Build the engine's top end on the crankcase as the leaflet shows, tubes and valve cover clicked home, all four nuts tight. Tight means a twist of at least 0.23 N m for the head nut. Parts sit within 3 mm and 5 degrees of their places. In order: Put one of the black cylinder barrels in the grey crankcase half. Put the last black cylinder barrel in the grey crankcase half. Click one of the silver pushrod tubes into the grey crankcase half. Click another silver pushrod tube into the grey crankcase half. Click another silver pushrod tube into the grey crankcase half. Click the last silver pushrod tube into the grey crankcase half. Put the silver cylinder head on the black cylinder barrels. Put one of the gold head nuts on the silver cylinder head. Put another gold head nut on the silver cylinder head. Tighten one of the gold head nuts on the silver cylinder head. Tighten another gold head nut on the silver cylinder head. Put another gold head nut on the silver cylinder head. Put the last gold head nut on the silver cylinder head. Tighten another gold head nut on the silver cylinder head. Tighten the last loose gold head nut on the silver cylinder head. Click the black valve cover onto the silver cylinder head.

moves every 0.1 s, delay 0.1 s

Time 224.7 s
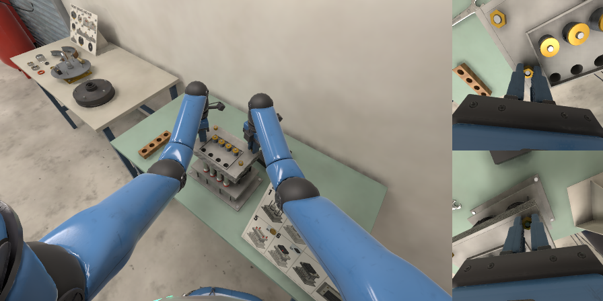C552 R527673387500600500541500409016e541619309 L475672403500600500504500400016e461622324

R500502500500552500500 L500501501500551500500
R501502500500552500500 L500501501500552500500
R501502500500552500500 L500501501500552500500
R501501500500553500500 L500501500500551500500
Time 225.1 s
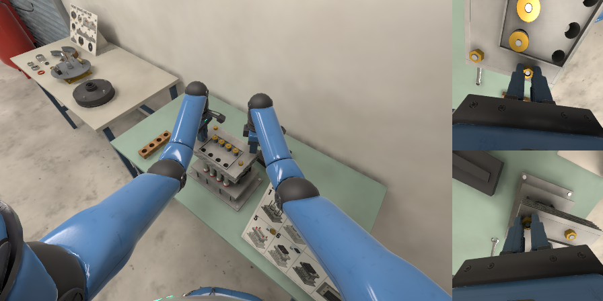C552 R527673387500600500465500406016e541619309 L475672402500600500432500426016e461622324

R501501500500553500500 L500501500500551500500
R500501500500552500500 L500501500500551500500
R500501500500552500500 L500501500500551500500
R500501500500552500500 L500501500500552500500
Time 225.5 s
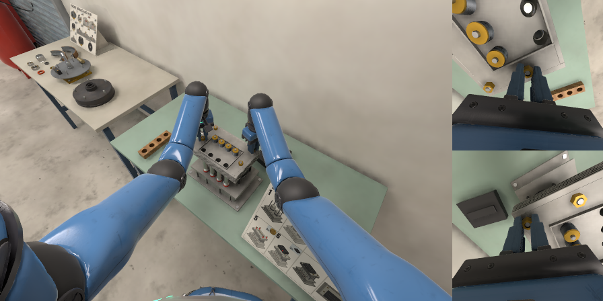C552 R527673386500600500408500460016e541619309 L475672402500600500400500495016e461622324

R500501500500552501500 L500501500500552500500
R500501500500552501500 L500501500500551500500
R500501500500552500500 L500501500500551500500
R500501500500552500500 L500501500500552501500
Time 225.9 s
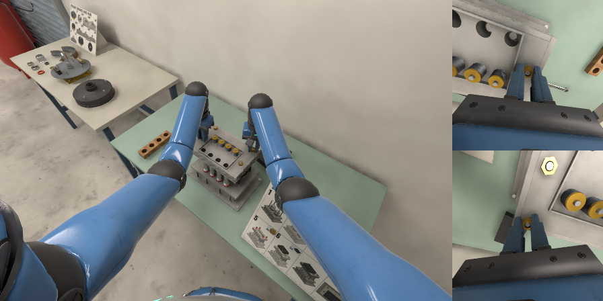C552 R527673386500600500404500528016e541619309 L475672402500600500420500560016e461622324

R500501500500551500500 L499500500500552501500
R500501500500551500500 L499500500500551500500
R500501500500552500500 L499500500500551500500
R500501500500552500500 L499500500500551500500
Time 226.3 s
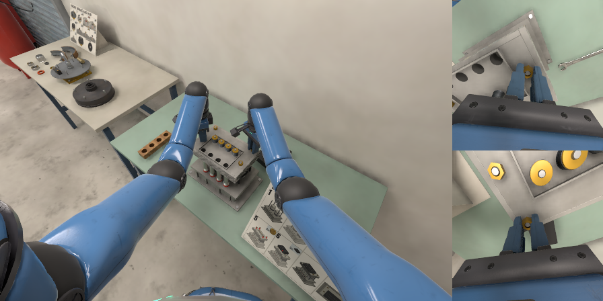C552 R526673387500600500461500592016e541619309 L474672402500600500496500600016e461622324

R500501500500551500500 L499500500500551500500
R500501500500551500500 L499500500500552500500
R500501500500552500500 L499500500500552500500
R500501500500552500500 L499500501500551500500
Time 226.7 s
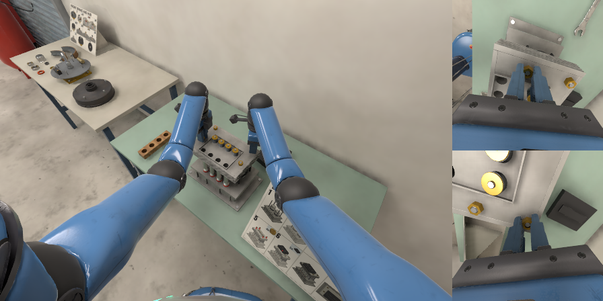C552 R526673387500600500538500593016e541619309 L474672402500600500568500573016e460622324

R500501500500551500500 L499500501500551500500
R500501500500548500500 L499500501501548500500
R500501500500530500500 L499500501501530500500
hold
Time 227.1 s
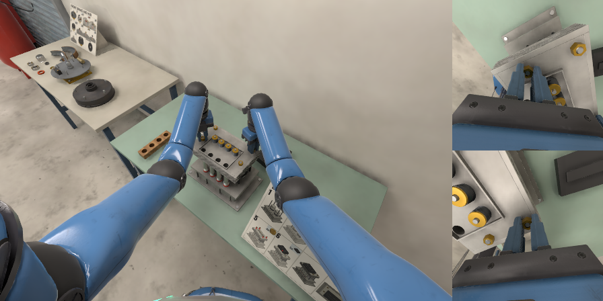C552 R526673388500600500590500544016e541619309 L474672402500600500600500510016e460622324

hold
R500501500500500500500
hold
R500501500500499500515 L499500501500500500515
R500501500500499500511 L499500501500500500511
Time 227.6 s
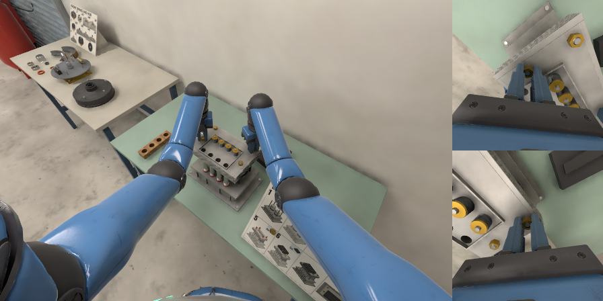C552 R526673388500600500591500541016e541619309 L474672402500600500600500506016e460622324

hold
hold
hold
hold
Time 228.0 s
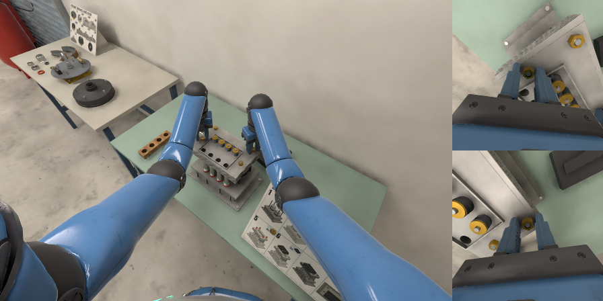C552 R526674387500600500591500541027e541619308 L474672402500600500600500506027e460622324

R500499500500496500500 L501500500500496500500
R500499500500478500500 L501499500500477500500
R500499500500458500500 L501498500500457500500
R500499500500449500500 L500498500500449501500
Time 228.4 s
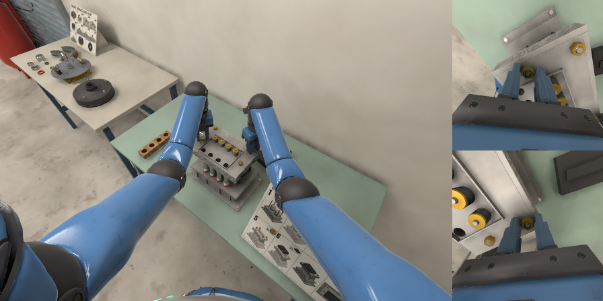C552 R526674387500600500579500561027e541619309 L474672402500600500596500530027e460622324

R500499500500448500500 L500498500500448501500
R500499500500447500500 L500498499500447500500
R500499499500447500500 L500498499500447500500
R500499499500448500500 L499499499500447500500
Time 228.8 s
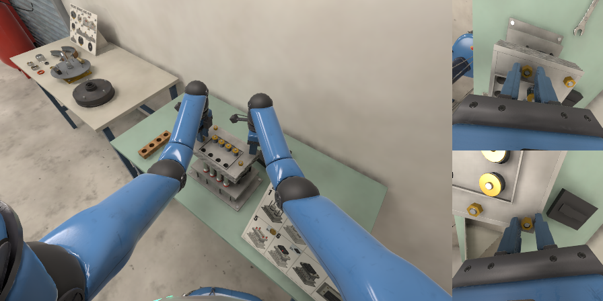C552 R526673387500600500511500599027e541618308 L474671402500600500545500589027e461622324

R500499499500448500500 L500499500500448500500
R500500500500447500500 L500500500500448500500
R500500500500447500500 L500500500500447500500
R500499500500448500500 L500500500500447500500
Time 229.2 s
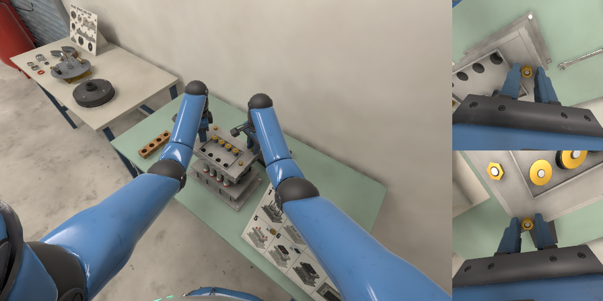C552 R526673387500600501428500570027e541619308 L474671402500600500458500591027e461622324

R500499500500448500500 L500500500500448500500
R500500499500448500500 L500499499500448500500
R501500499500447500500 L500499499500447500500
R501500500500447500500 L500500499500447500500
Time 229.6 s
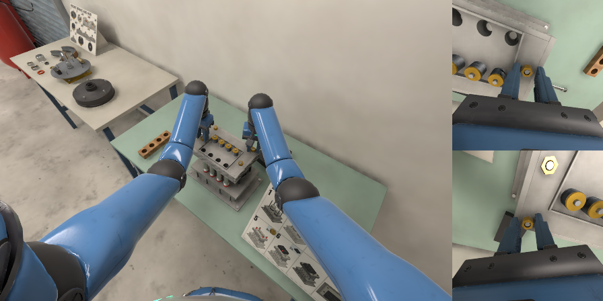C552 R527673386499600500400499497027e541619308 L475671402500600500405500532027e461622324

R500499500500448500500 L500500500500448500500
R500499500500448500500 L500500500500448500500
R500500499500447500500 L500500500500447500500
R500500499500447500500 L500500500500447500500
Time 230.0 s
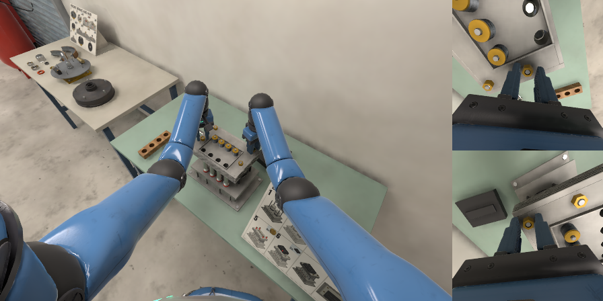C552 R527673387499600500433499426027e541619308 L475672402500600500411500454027e461622324

R499500499500448499500 L500499500500448500500
R500499500500448499500 L500499499500448500500
R500500500500448500500 L500499499500447500500
R500500500500448500500 L500500499500447500500
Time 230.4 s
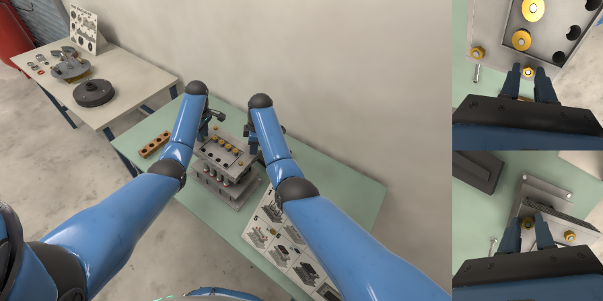C552 R528673387500600499506499400027e541619308 L475671402500600500472500404027e461622324

R500500500500447500500 L500501500500447500500
R500500500500447500500 L500502500500448500500
R500500500500451500473 L500501500501451500473
R500499499500470500500 L500501500501469500500
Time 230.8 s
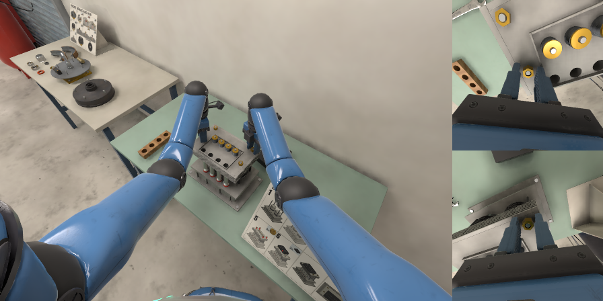C552 R527673387501600499575499434027e541618308 L474672402500600500548500412027e461622324

R500499499500490500500
hold
L500499500500500500500
hold
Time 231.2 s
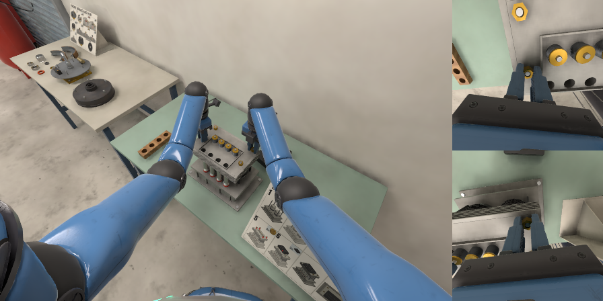C552 R527673388501600500581499441016e541618309 L475672402500600500556500417016e461622324

R500500500500504500500 L500499500500504500500
R500500500500522500500 L500499500500523500500
R500500500500542500500 L499499500500543500500
R500500500500551500500 L499499500500551500500
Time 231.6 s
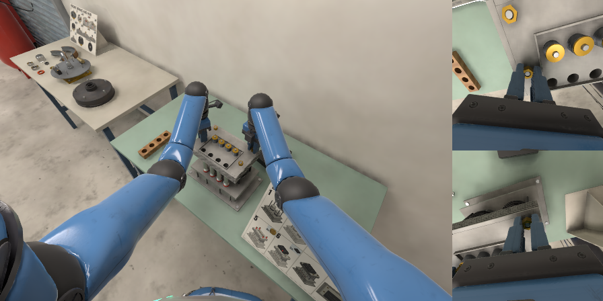C552 R527673387500600499557499418016e541619309 L475672402500600500524500403016e461622324

R500500500500552500500 L500499500500552500500
R500500500500552500500 L500499500500552500500
R500500500500553500500 L500499500500552500500
R500500500500553500500 L499499500500553500500
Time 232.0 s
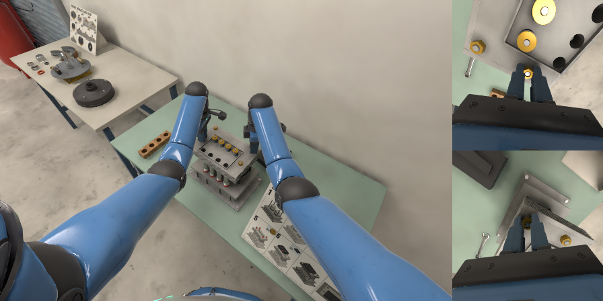C552 R527673387500600499480499402016e541619309 L475672402500600500448500415016e461622324

R500500500500552500500 L499499500500553500500
R500500500500552500500 L499499500500552500500
R500500500500553500500 L499499500500552500500
R500500500500553500500 L499499500500553500500
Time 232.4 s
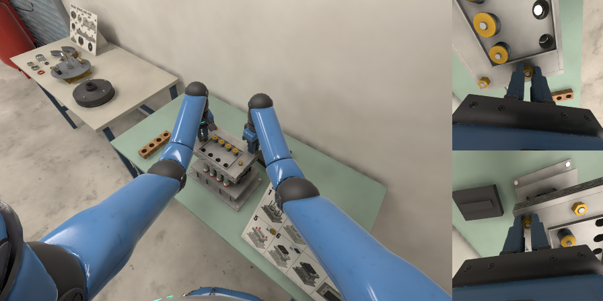C552 R527673386499600500422499438016e541619308 L475672402500600500405500469016e461622324

R500500501500552500500 L499499501500553500500
R500500501500552500500 L499499501500553500500
R500500501500553500500 L500499501500553500500
R500500501500553500500 L500499501500552500500
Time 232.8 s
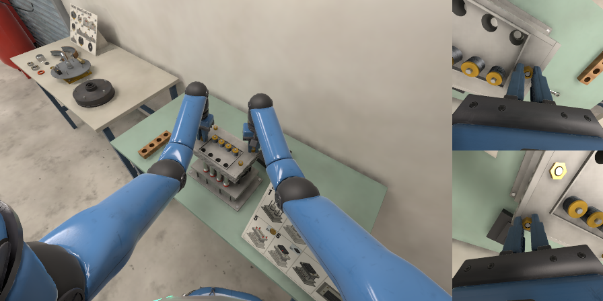C552 R526673386499600500403499523016e541619309 L475672402500600500417500556016e461622324

R500500501500552500500 L499499501500552500500
R500500501500552500500 L499499501500553500500
R501500501500553500500 L500499501500553500500
R501500500500553500500 L500499501500552500500
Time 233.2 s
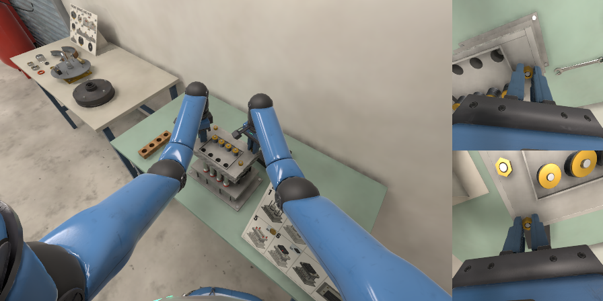C552 R526673387499600500441499581016e541619309 L474672402500600500473500596016e461622324

R501499500500552500500 L500499501500552500500
R501499500500552500500 L499499501500553500500
R501499500500553500500 L499499501500553500500
R501499500500553500500 L499499501500552500500
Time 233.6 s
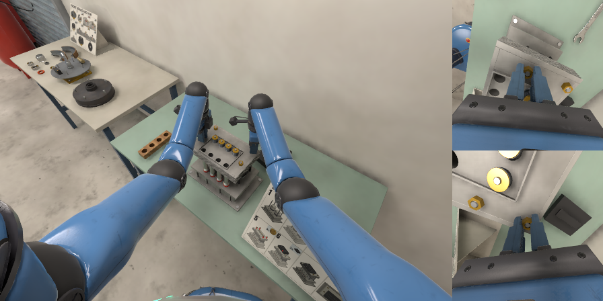C552 R526673387500600501527499596016e541619308 L474673402500600500559500581016e461622324

R501500500500552500500 L499499500500552500500
R501500500500552500500 L500499500500553500500
R501500500500549500500 L500499500500549500500
R501500500500531500500 L500499500500530499500
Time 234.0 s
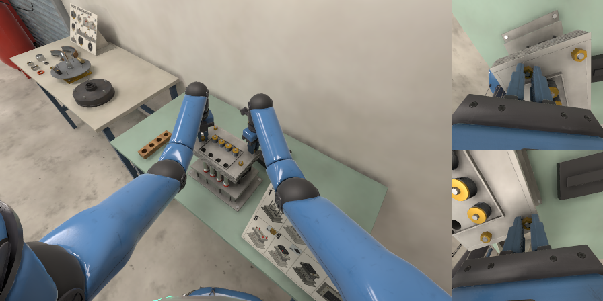C552 R526673387500600501587499550016e541619308 L474673402500600500599500515016e461622324

L500499500500511499500
hold
hold
R501500500500500500515 L500499500500499500515
R501500499500500500511 L500499500500499500511
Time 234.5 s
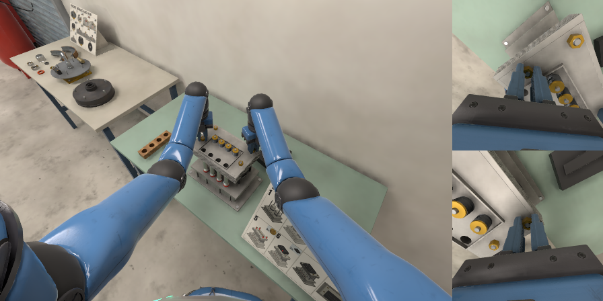C552 R526673388500600501591499541016e541619308 L474673402500600500600500506016e461622324

hold
hold
R500499500
hold
